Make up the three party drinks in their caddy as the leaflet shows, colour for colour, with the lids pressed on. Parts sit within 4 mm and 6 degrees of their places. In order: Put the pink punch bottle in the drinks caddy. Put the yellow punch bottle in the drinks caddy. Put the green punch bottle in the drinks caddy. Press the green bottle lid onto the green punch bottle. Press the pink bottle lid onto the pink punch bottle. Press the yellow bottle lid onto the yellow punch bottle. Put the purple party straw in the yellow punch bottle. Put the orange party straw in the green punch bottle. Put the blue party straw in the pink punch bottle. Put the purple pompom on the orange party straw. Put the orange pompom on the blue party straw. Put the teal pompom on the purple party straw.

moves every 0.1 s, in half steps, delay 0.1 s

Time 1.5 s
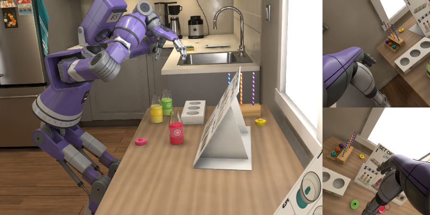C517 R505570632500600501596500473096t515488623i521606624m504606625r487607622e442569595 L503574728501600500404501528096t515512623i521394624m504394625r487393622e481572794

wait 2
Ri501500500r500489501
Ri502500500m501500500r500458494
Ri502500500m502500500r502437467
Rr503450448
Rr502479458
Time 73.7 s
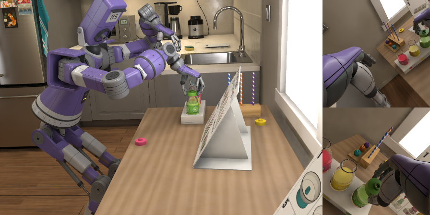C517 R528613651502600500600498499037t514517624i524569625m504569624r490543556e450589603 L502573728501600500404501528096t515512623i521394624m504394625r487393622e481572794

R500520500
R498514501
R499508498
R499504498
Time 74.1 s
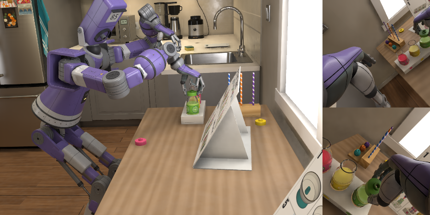C517 R528613651501600500600499499037t514517624i524570625m504569624r490543556e451588603 L503574728501600500404501528096t515512623i521394624m504394625r487393622e481572794

hold
hold
hold
R500500500500500500500
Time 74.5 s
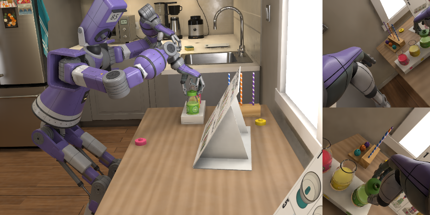C517 R528613651500600500600500499037t514517624i524570625m504569624r490543556e451588603 L503574728501600500404501528096t515512623i521394624m504394625r487393622e481572794

hold
hold
hold
Rt502526494i498489497m501489496
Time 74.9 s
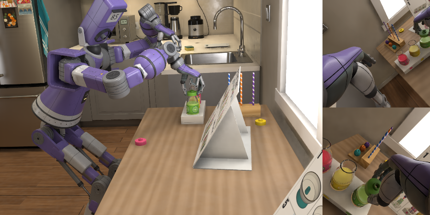C517 R528613651501600500600499499037t514517624i524570625m504569624r490543556e450588603 L503574728501600500404501528096t515512623i521394624m504394625r487393622e481572794

Rt500504500i500498500m500498500
Rt500499500i500501500m500501500
Rt500499500i500501500m500501500
Rt500499500i500502500m500502500
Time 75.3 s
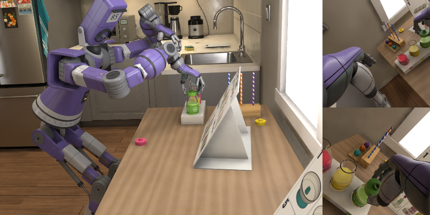C517 R528613651501600500600499499041t514515625i524571626m505570625r490543556e450588603 L503574728501600500404501528096t515512623i521394624m504394625r487393622e481572794

Rt500498500i500502500m500502500
Rt500495499i500508500m500508500r500499503
Rt500492499i500512499m501513500r500498506
Rt501492500i500513500m501513501r500498508
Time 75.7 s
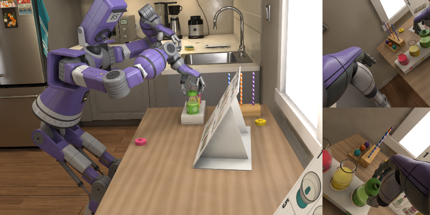C517 R528613651500600500600500499050t514511624i524577626m505576625r490542557e451588603 L503574728501600500404501528096t515512623i521394624m504394625r487393622e481572794

Rt501496500m501508500
Rr500500504
Rr500500502
Rr500500502
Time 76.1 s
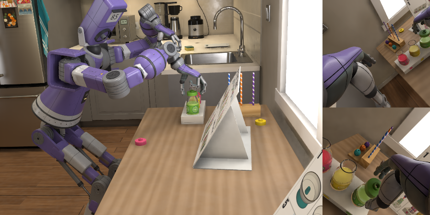C517 R528613651500600500600500499066t515506624i524588626m506587625r490540566e451588603 L503574728501600500404501528096t515512623i521394624m504394625r487393622e481572794

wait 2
R502496499
R502490499
R500478500501500502500
R498466501
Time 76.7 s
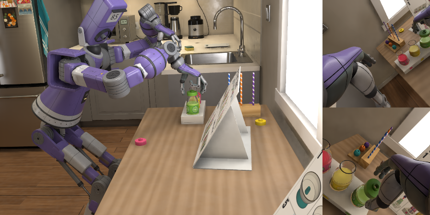C517 R529612651500600500600500499066t515506624i524588626m506587625r490541566e451587603 L503574728501600500404501528096t515512623i521394624m504394625r487393622e481572794

R495458498
R491458493
R480464482501504502500
R469472471501508502500
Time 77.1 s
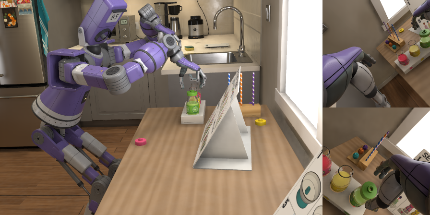C517 R527603650500600500600500499066t515506624i524588626m506587625r490541566e451583602 L503574728501600500404501528096t515512623i521394624m504394625r487393622e481572794

R459486460500510500500
R452496454500510500500
R448500450500512500500
R449500451501512502500
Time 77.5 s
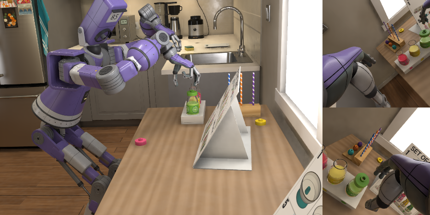C517 R519601643500600501600500493067t515506624i524588626m506587625r490541566e445582597 L503574728501600500404501528096t515512623i521394624m504394625r487393622e481572794

R449502451501512502500
R447502448501512502500
R452506448500510500500
R454512449498512501500
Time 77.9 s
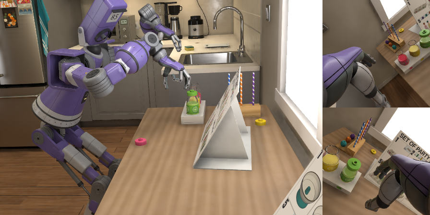C517 R507601631500600501598500483067t515506624i524588626m506587625r490541566e431583587 L503574728501600500404501528096t515512623i521394624m504394625r487393622e481572794

R458520452499512503500
R458526452501512502500
R458532454500512500500
R456532453500512500500
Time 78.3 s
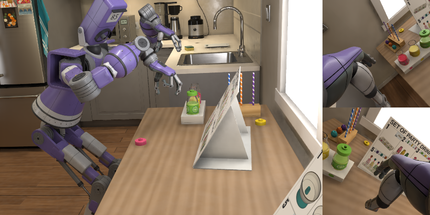C517 R498605621500600501597501475067t515506624i524588626m506587625r490541566e419585581 L503574728501600500404501528096t515512623i521394624m504394625r487393622e481572794

R455532451501514502500
R456530453501512502500
R458532452500512500500
R459532451500512500500
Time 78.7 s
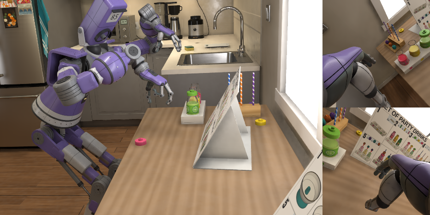C517 R490611612499600501594501467067t515506624i524588626m506587625r490541566e408586578 L503574728501600500404501528096t515512623i521394624m504394625r487393622e481572794

R459530451500514500500
R460530453500514500500
R460530453500512500500
R461532451500512500500
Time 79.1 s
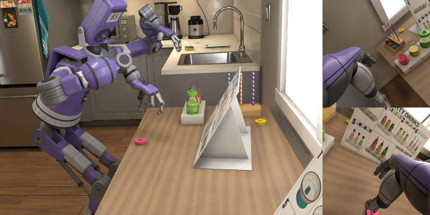C517 R481618602500600501591501458067t515506624i524588626m506587625r490541566e394584577 L503574728501600500404501528096t515512623i521394624m504394625r487393622e481572794

R463536454500512500500
R468540463500510500500
R477544475500508500500
R487546484
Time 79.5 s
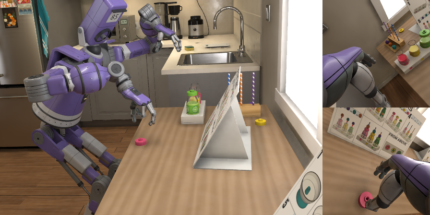C517 R474625593500600501587501450067t515506624i524588626m506587625r490541566e382581577 L503574728501600500404501528096t515512623i521394624m504394625r487393622e481572794

R493544492
R496540495
R497530499
R500520500
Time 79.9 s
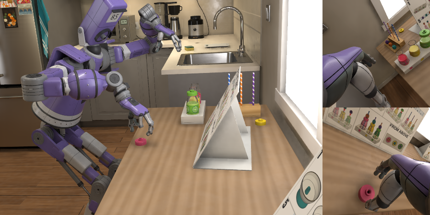C517 R472635590500600501586501449067t515506624i524588626m506587625r490541566e379581578 L503574728501600500404501528096t515512623i521394624m504394625r487393622e481572794

R500510500
hold
hold
hold
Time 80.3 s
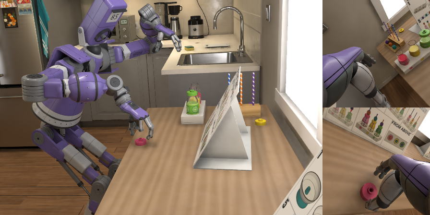C517 R472637590500600501586501449067t515506624i524588626m506587625r490541566e379581578 L503574728501600500404501528096t515512623i521394624m504394625r487393622e481572794

R500500500
R500504500
R498508501
R498510501
R500512500
R500512500
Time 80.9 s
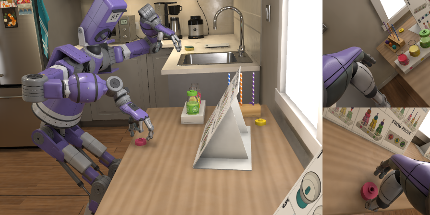C517 R471638590500600501586500449067t515506624i524588626m506587625r490541566e379581578 L503574728501600500404501528096t515512623i521394624m504394625r487393622e481572794

R499512498
R497512499498500501500
R498514501
R500514500
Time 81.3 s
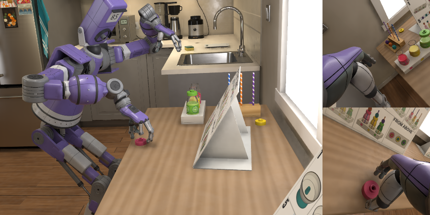C517 R471641590500600501586500449067t515506624i524588626m506587625r490541566e379582578 L503574728501600500404501528096t515512623i521394624m504394625r487393622e481572794

R499512498
R499510498
R500508500
hold
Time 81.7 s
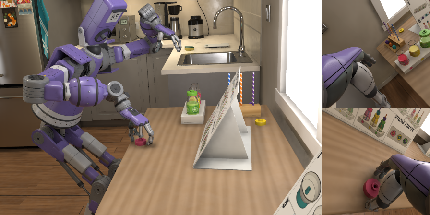C517 R471644590500600500586501449067t515506624i524588626m506587625r490541566e380583577 L503574728501600500404501528096t515512623i521394624m504394625r487393622e481572794

hold
Ri499500500
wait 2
Rt500506501i500496500m501495501
hold
Rt500506500i500496500m500495500
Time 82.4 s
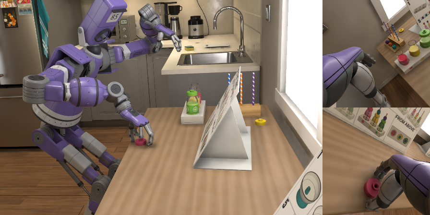C517 R471644590500600500586500449062t515509624i523586626m506585625r490541566e380583577 L503574728501600500404501528096t515512623i521394624m504394625r487393622e481572794

Ri500496500m500495500
Rt500503500i500496500m500495500
Rt500504500i500495500m500495500
Ri500495500m500495500
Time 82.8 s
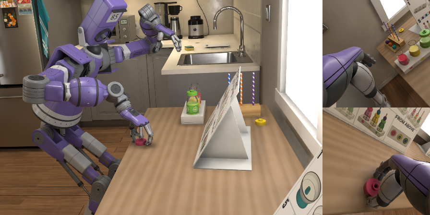C517 R471644590500600500586500449053t515513624i523581626m506580625r490541566e380583577 L503574728501600500404501528096t515512623i521394624m504394625r487393622e481572794

Rt500504500i500495500m500495500
Rt500504500i500495500m500495500
Rt500504500i500494500m500495500
Rt500499500i500494500m500498500
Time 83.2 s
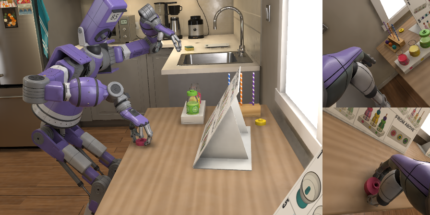C517 R471644590500600500586500449043t515517625i523576626m506574625r490541566e380583577 L503574728501600500404501528096t515512623i521394624m504394625r487393622e481572794

Rt500506499i500497499m500497499
Rt501522495i499491498m500491497r500500498
Rt503536489i498485496m499485494r500500497
Rt504538487i498481495m499482493
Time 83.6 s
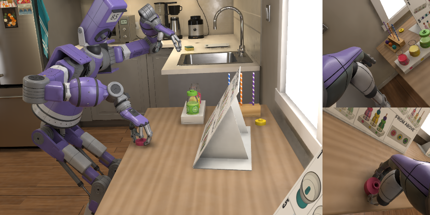C517 R471644590500600500586500449039t515519624i524574625m506572625r490541565e380583577 L503574728501600500404501528096t515512623i521394624m504394625r487393622e481572794

Rt504537487i498480495m499481493r500500497
Ri498479495r500500497
hold
Rr500500497
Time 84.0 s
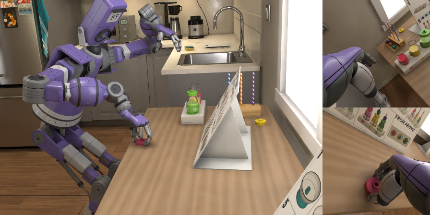C517 R471644590500600500586500449037t515520624i524574625m506572625r490541561e380583577 L503574728501600500404501528096t515512623i521394624m504394625r487393622e481572794

hold
hold
R500496500r500501498
R500490500
R500478500
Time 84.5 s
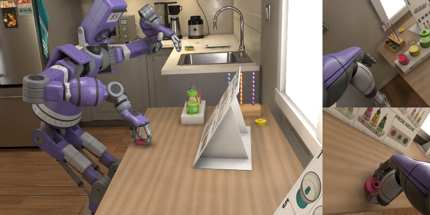C517 R471644590500600500586501449037t515520624i524574625m506572625r490541558e380583577 L503574728501600500404501528096t515512623i521394624m504394625r487393622e481572794

R498468501r500501498
R498458501
R501450502500498500500
R508448510
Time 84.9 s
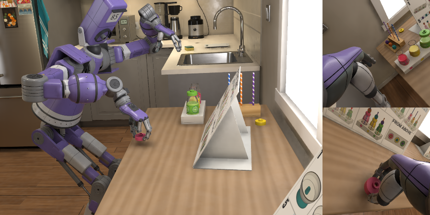C517 R471636590500600500586500449037t515520624i524574626m506572625r490542556e378581578 L503574728501600500404501528096t515512623i521394624m504394625r487393622e481572794

R515448522501496502500
R524450538501492502500
R530456548501490502500
R533458551501490504500e562514495
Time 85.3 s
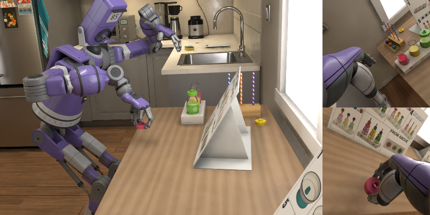C517 R474627594499600501588501452037t515520624i524574626m506571625r490542556e383582577 L503574728501600500404501528096t515512623i521394624m504394625r487393622e481572794

R534460549501490504500
R535458551501490504500
R534458553501490504500
R533458556501490502500
